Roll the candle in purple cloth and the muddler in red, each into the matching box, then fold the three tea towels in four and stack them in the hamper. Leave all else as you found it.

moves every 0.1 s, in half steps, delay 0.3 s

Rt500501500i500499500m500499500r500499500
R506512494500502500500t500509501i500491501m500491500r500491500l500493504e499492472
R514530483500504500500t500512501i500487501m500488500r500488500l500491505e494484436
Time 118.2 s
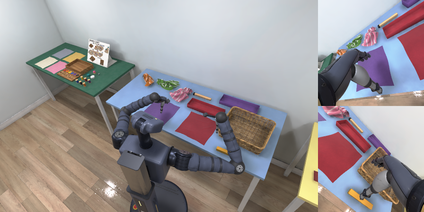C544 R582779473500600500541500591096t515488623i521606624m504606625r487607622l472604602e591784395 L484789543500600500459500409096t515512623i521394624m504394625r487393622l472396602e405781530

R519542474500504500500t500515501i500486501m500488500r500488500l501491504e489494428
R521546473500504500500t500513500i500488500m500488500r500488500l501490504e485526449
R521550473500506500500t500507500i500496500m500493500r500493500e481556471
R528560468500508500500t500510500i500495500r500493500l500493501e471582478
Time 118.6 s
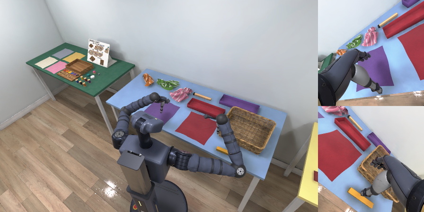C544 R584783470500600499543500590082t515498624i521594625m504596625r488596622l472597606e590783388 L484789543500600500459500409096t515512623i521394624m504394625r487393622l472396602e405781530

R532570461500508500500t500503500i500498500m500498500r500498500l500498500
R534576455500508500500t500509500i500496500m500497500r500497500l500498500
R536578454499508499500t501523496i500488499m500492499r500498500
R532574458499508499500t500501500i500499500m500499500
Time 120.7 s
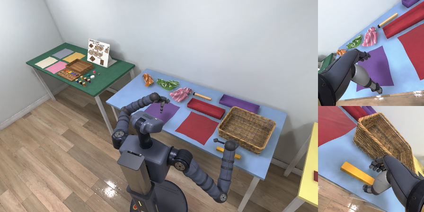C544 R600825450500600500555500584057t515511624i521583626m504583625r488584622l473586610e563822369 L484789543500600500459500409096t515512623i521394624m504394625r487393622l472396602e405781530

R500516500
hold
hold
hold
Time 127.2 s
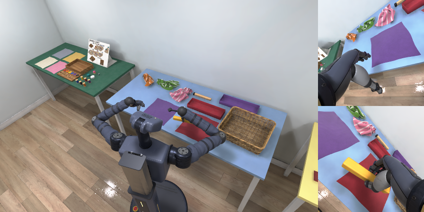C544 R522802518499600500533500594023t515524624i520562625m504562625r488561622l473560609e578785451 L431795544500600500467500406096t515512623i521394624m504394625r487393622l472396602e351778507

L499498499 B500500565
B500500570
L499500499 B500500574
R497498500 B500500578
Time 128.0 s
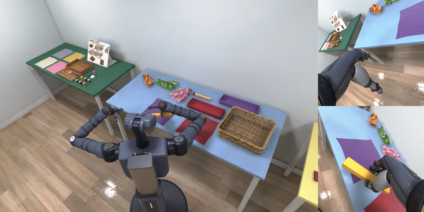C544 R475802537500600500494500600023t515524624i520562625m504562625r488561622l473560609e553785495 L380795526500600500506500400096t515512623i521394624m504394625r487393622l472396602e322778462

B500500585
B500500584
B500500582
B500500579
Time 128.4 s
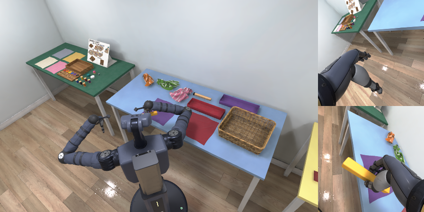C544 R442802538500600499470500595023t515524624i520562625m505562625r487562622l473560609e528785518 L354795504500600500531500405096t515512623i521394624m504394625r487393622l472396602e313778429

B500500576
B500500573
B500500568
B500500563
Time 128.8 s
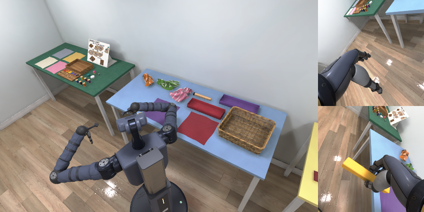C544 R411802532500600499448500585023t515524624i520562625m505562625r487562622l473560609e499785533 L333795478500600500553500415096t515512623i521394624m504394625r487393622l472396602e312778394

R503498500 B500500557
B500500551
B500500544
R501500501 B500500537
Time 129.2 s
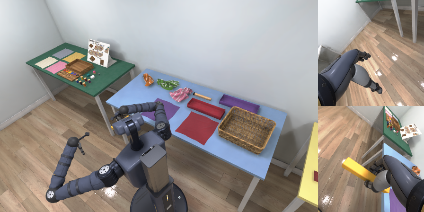C544 R387802522500600499432500573023t515524624i520562625m505562625r487562622l473560609e473785540 L322795453500600500569500427096t515512623i521394624m504394625r487393622l472396602e318778366

L501500501 B500500530
B500500522
R501498501 B500500514
R503498503 L501498504 B500500506
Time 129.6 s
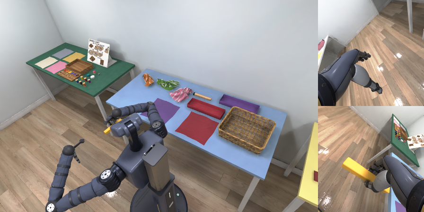C544 R374802513500600500423500564023t515524624i520562625m505562625r487562622l473560609e455785542 L318795436500600500577500436096t515512623i521394624m504394625r487393622l472396602e325778348

B504500502
L501500501 B513500500
B524500500
B535500499
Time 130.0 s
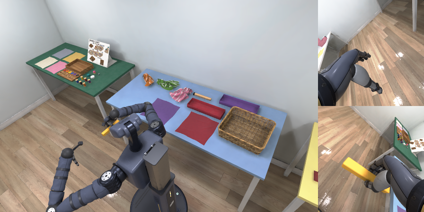C544 R370802510500600500421500561023t515524624i520562625m505562625r487562622l473560609e449785542 L317795432500600500579500439096t515512623i521394624m504394625r487393622l472396602e328778342

B544500500
B552500500
B558500500
B563500500
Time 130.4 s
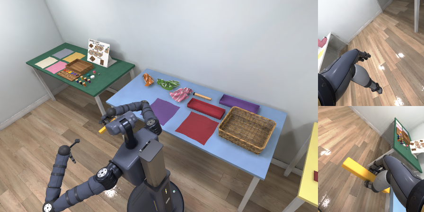C544 R361802517500600500421500561023t515524624i520562625m505562625r487562622l473560609e442785548 L308795439500600500579500439096t515512623i521394624m504394625r487393622l472396602e321778348

B567500500
B568500500
B567500500
B565500501
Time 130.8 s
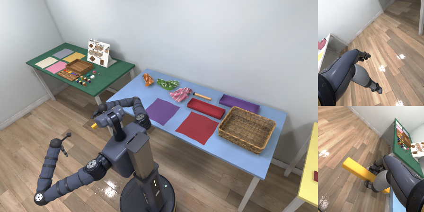C544 R341802533500600500421500561023t515524624i520562625m505562625r487562622l473560609e422785562 L287795454500600500580500439096t515512623i521394624m504394625r487393622l472396602e302778363

B561500501
B554500500
L501498499 B546500500
B538500500
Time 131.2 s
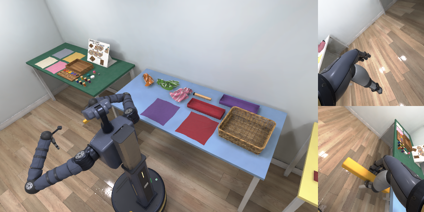C544 R318802550500600499421500561023t515524624i520562625m505562625r487562622l473560609e399785580 L265795472500600500580500439096t515512623i521394624m504394625r487393622l472396602e279778380

B528500500
B517500500
hold
B501500496
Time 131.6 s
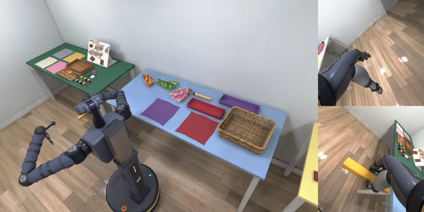C544 R303802562500600499421501561023t515524624i520562625m505562625r487562622l473560609e383785592 L249795483500600500580500439096t515512623i521394624m504394625r487393622l472396602e262778393

B500500490
B500500482
B500500475
R501500501 B500500468
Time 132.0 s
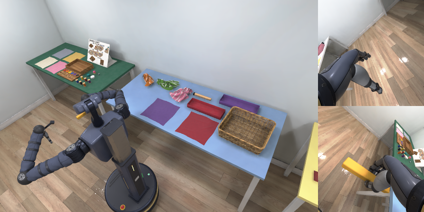C544 R301802563500600500421500561023t515524624i520562625m505562625r487562622l473560609e380785595 L248795485500600500579500439096t515512623i521394624m504394625r487393622l472396602e259778396

B500500462
L501498501 B499500456
R501500501 B499500451
L501500501 B500500445
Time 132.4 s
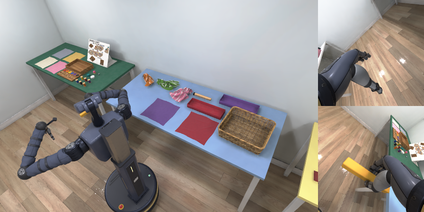C544 R310802570500600499426500567023t515524624i520562625m505562625r487562622l473560609e389785595 L250795496500600500574500433096t515512623i521394624m504394625r487393622l472396602e254778405

B500500439
B500500434
R503498500 B500500431
B500500427
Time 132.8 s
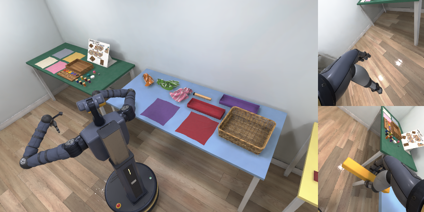C544 R327802580500600499437500578023t515524624i520562625m505562625r487562622l473560609e408785592 L257795516500600500563500422096t515512623i521394624m504394625r487393622l472396602e247778424

L501500501 B500500423
B500500420
Rt501520494i500487495m499497498 B500500418
B500500416
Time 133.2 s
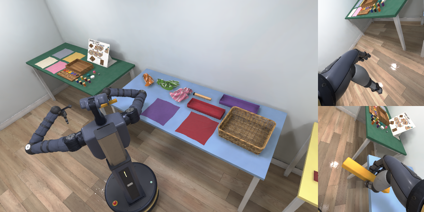C544 R354802589500600499455500589023t515524624i520562625m505562625r487562622l473560609e435785584 L271795542500600500545500411096t515512623i521394624m504394625r487393622l472396602e242778452

B500500415
L501498499500502500500 B500500415
B500500414
B500500414
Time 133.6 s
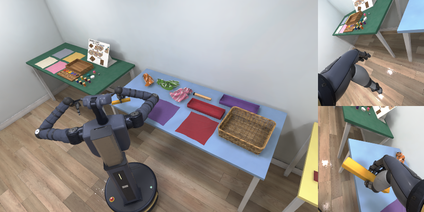C544 R386802592500600500479500598023t515524624i521562625m504562624r487562622l473560609e463785568 L294795567500600500522500402096t515512623i521394624m504394625r487393622l472396602e244778487

B500500416
B500500418
L499500499 B500500420
B500500422
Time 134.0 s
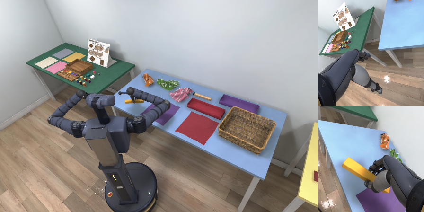C544 R418802587499600500504500600023t515524624i521562625m504562624r487562622l473560609e487785544 L324795586500600500495500400096t515512623i521394624m504394625r487393622l472396602e255778521

B500500426
B500500430
B500500434
B500500439
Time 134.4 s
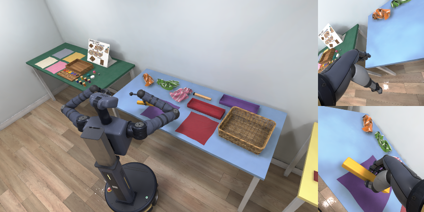C544 R447802574499600500527500596023t515524624i521562625m504562624r487562622l473560609e504785516 L354795596500600500472500404096t515512623i521394624m504394625r487393622l472396602e273778550

B500500444
B500500450
L497500500 B500500456
R499498501 B500500462
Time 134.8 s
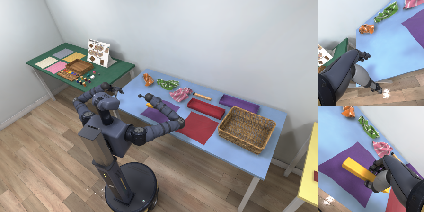C544 R467802560499600500545500589023t515524624i521562625m504562624r487562622l473560609e512785491 L381795599500600500454500411096t515512623i521394624m504394625r487393622l472396602e293778570

B500500468
B500500475
L499500499500498500500 B500500482
R497500500 L497500500 B500500489
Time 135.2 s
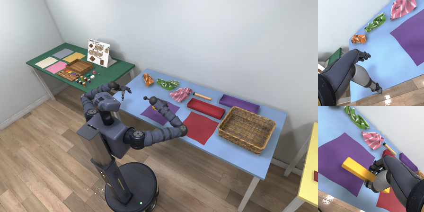C544 R479802548499600500556500583023t515524624i521562625m504562624r487562622l473560609e515785473 L398795598500600500443500418096t515512623i521394624m504394625r487393622l472396602e308778581

B500500495
Rt501520495m500497500l500499500
R499498501
hold
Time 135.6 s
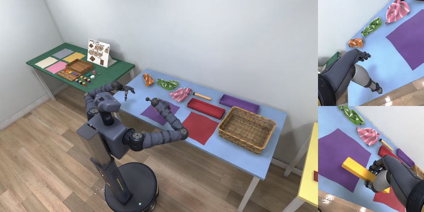C544 R483802544499600500560500580023t515524624i521562625m504562624r487562622l473560609e515785465 L404795597500600500440500420096t515512623i521394624m504394625r487393622l472396602e315778585

hold
hold
R493500510
R488504524
R481510540
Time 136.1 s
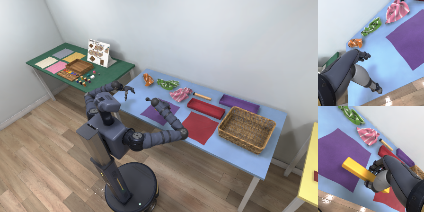C544 R483802544499600500560500580023t515524624i521562625m503562625r487562622l472560609e515785465 L404795597500600500440500420096t515512623i521394624m504394625r487393622l472396602e315778585

R476514549500498500500
R470520557
R469528561
R469536561501498499500
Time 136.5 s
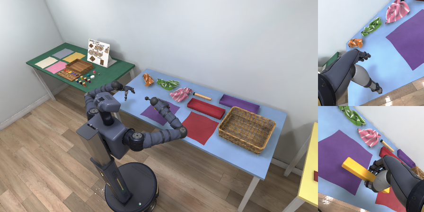C544 R480803549499600500560500580023t515524624i521562625m503562625r487562622l472560609e513785470 L404795597500600500440500420096t515512623i521394624m504394625r487393622l472396602e315778585

R470542560
R474548553501498499500
R478550546
R482552536500498500500e482520516
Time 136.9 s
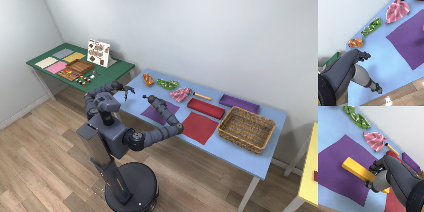C544 R474809562500600500559501581023t515524624i521562625m503562625r487562622l472560609e507788482 L404795597500600500440500420096t515512623i521394624m504394625r487393622l472396602e315778585

R488552527e486516512
R492550520
R493548513
R495538509
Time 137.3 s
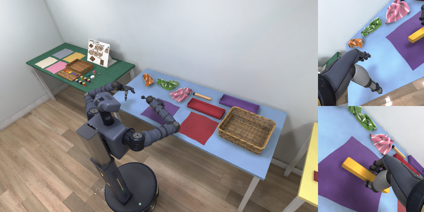C544 R469820572500600499558500581023t515524624i521562625m503562625r487562622l472560609e502792488 L404795597500600500440500420096t515512623i521394624m504394625r487393622l472396602e315778585

R497526506
R500512503
hold
hold
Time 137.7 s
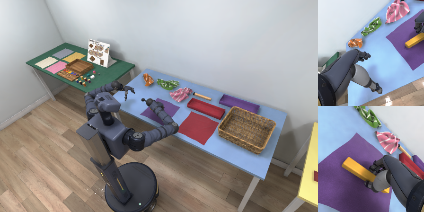C544 R468831575500600499558500581023t515524624i521562625m503562625r487562622l472560609e499796489 L404795597500600500440500420096t515512623i521394624m504394625r487393622l472396602e315778585

hold
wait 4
Rt500510498i500493498m500498499r500499500
Rt501500500i500499500m500499500r500499500
Rt500499500i500502500m500502500r500502500l500502500
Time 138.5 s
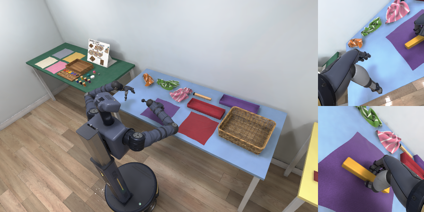C544 R468832576500600500558500581023t515524624i521562625m503562625r487562622l472560609e499797489 L404795597500600500440500420096t515512623i521394624m504394625r487393622l472396602e315778585

Rt500498500i500503500m500503500r500503500l500504500
Rt500497500i500504500m500505500r500505500l500505500
Rt500493500i500510500m500510500r500510500l500512500
Ri500511500m500511500r500510499l499515500
Rt500498500r500509499l500512500
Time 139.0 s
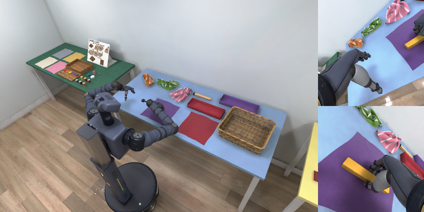C544 R468832576500600500558500581028t516521625i521564625m503565625r487564622l472563609e499797489 L404795597500600500440500420096t515512623i521394624m504394625r487393622l472396602e315778585

hold
Rm501501500
hold
Rt499501500
